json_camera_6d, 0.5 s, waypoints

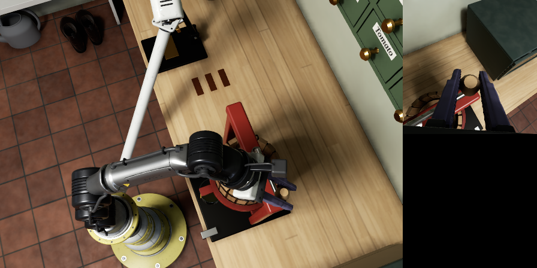R 171 123 732, 69 39 61, -25 92 -30, 28. Camera 1207, -1 -31 -95
{"arm": {"position": [0.171, 0.123, 0.732], "rotation": [0.681, -0.049, -0.731, -0.253, 0.921, -0.297], "gripper": 0.028}}

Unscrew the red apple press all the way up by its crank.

{"arm": {"position": [0.196, 0.111, 0.736], "rotation": [0.665, -0.080, -0.743, -0.225, 0.927, -0.301], "gripper": 0.022}}
